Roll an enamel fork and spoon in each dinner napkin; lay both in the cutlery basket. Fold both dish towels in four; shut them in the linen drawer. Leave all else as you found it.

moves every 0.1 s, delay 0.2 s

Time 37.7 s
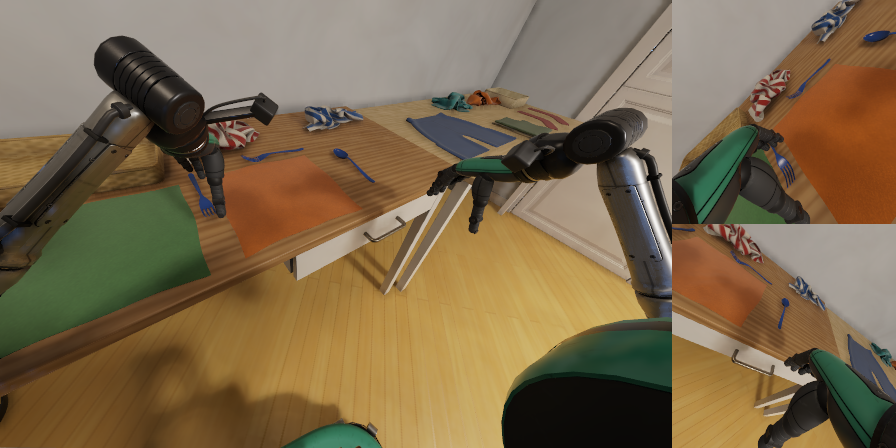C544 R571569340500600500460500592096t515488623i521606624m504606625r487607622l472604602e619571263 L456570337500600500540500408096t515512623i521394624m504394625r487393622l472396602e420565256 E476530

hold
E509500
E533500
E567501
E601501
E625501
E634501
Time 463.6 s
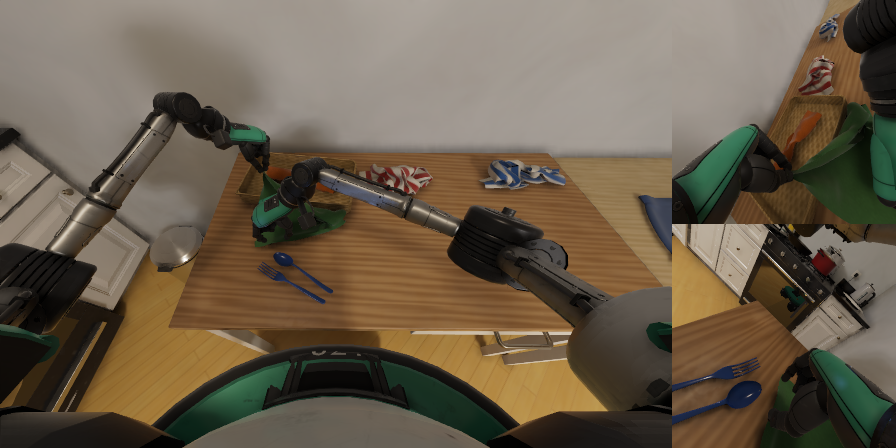C555 R464626328497600499402496481027t515518624i515576626m506544574r490540566l479539560e562575295 L455602368502600502430503428000t512460625i517448626m506455562r490457556l478458551e405574276 E500552

hold
R501500500
L500500500
hold
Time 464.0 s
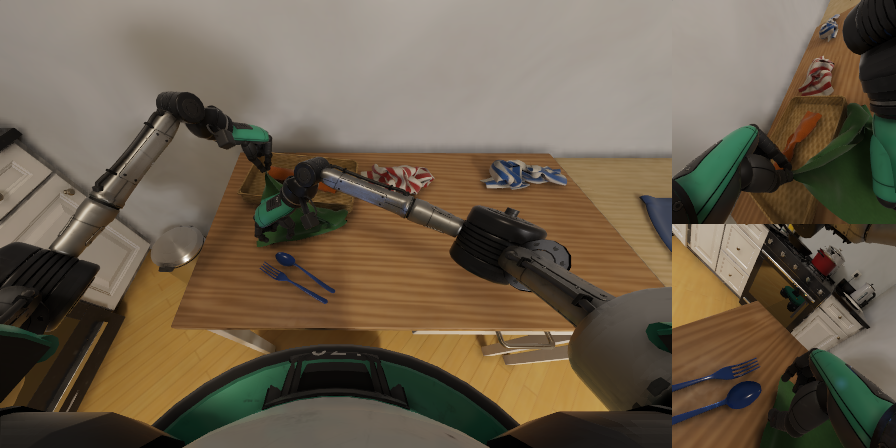C555 R465626329497600499402497481027t515518624i515576626m506544574r490540566l479539560e562575295 L456602368502600502430503428000t512460625i517448626m506455562r490457556l478458551e405574276 E500552

hold
hold
hold
hold
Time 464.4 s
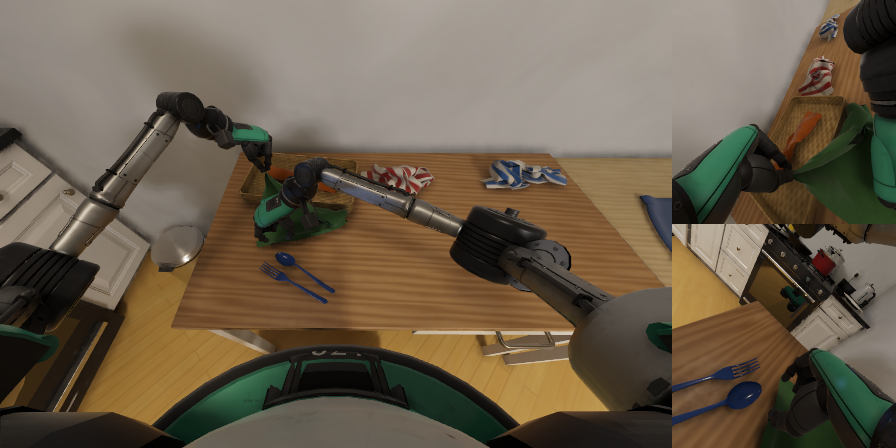C555 R465626329497600499402497481027t515518624i515576626m506544574r490540566l479539559e563575295 L456602368502600502430503428000t512460625i517448626m506455562r490457556l478458551e406574276 E500552

R491502502t500502500i500498500
R481505504t500504500i500496500r500500499
R475506505t501509499i501492499m500500498r500500498l500500498
R475506506t500501500i500499500m499500500r499500500l501500500
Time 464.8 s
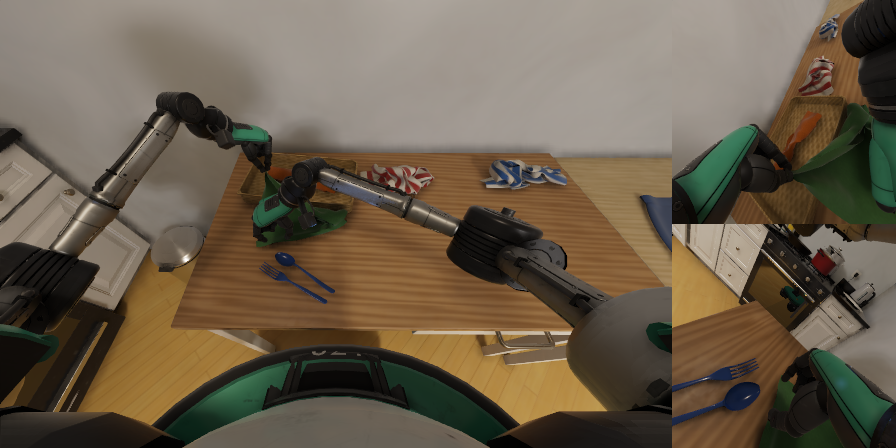C555 R463627329497600499402496481026t515519624i515575626m506544574r490540566l479539560e561575295 L456602368502600502430503428000t512460625i517448626m506455562r490457556l478458551e405574276 E500552

R476506506t500498500m500500501r500500501e473492502
R478506505m500500501r500500501l500500501e475488503
R486508503e483491503
R494509502e492496501
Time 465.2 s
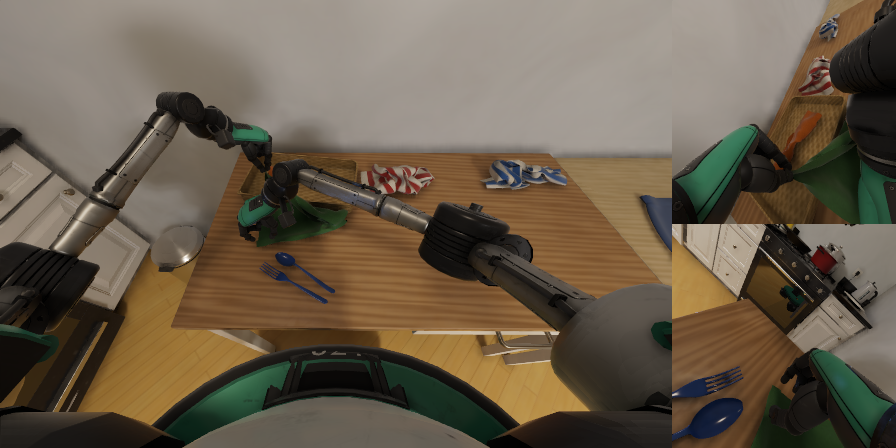C555 R453629331497600499402497481022t515521624i516573626m506544574r490540566l479539559e549573296 L456602368502600502430503428000t512460625i517448626m506455562r490457556l478458551e405574276 E500552

R499512500e497500500
R499510500e497500499
R500507500e498500499
hold
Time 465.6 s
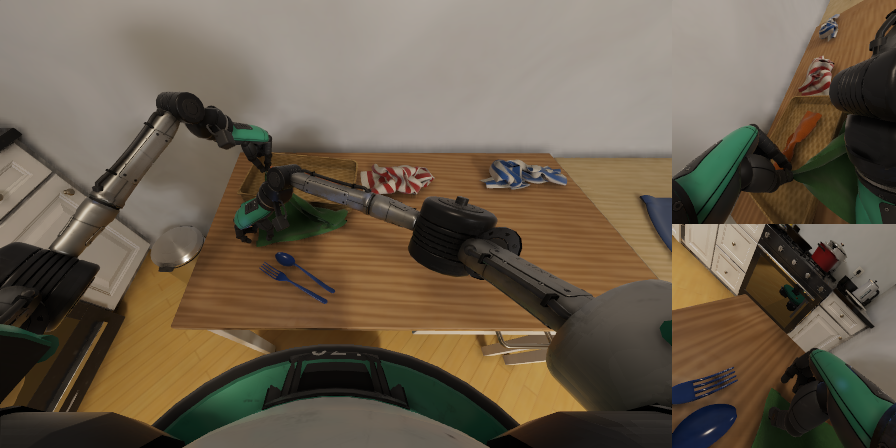C555 R450634332497600499402497481024t515520624i515573626m506544574r490540566l478539559e544571296 L456602368502600502430503428000t512460625i517448626m506455562r490457556l478458551e405574276 E500552

hold
hold
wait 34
R501502500
R502504501e501498502
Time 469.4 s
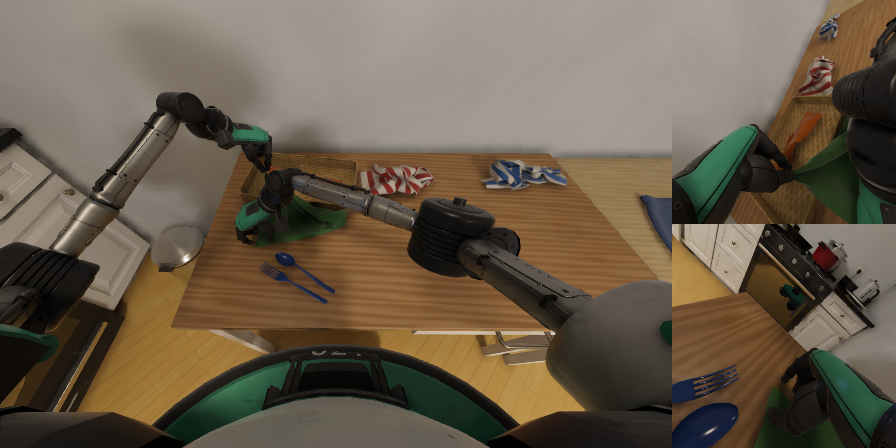C555 R450635332497600499402497481024t515520624i515573626m506544574r490540566l478539559e544571296 L456602368502600502430503428000t512460625i517448626m506455562r490457556l478458551e405574276 E500552

R503505501e501496503
R503505502e501497502
R503504502
R502504501
